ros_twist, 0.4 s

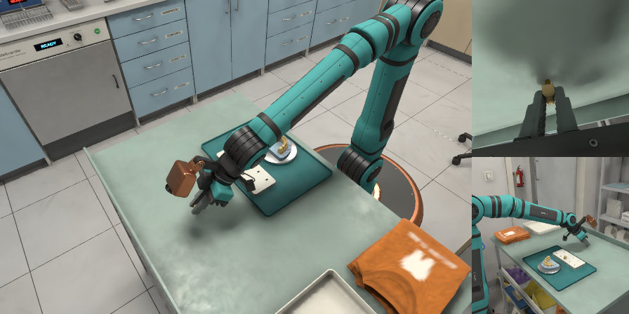R 749 -144 28, 56 -26 -79, 42 91 0, 13. Camera 1004 286 732, -47 -50 -72, -72 69 -1

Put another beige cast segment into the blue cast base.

twist: {linear: {x: -0.001, y: -0.001, z: 0.038}, angular: {x: 0.00, y: 0.00, z: 0.00}}
gripper: {position: 0.000}
